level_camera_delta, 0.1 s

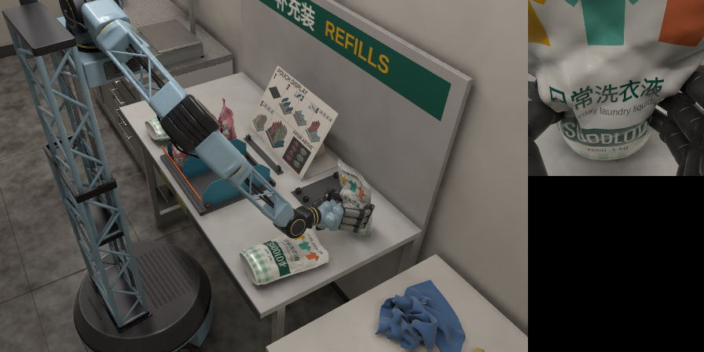R 313 1182 1206, 83 25 50, 52 -3 -85, 83, tips 0 -59 176, 30 51 178, 0 48 178, -30 45 178. Camera 1301, 0 66 75, 100 0 0

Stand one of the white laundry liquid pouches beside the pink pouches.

R500499500500500500483t500519499i500491500m500489499r500489499
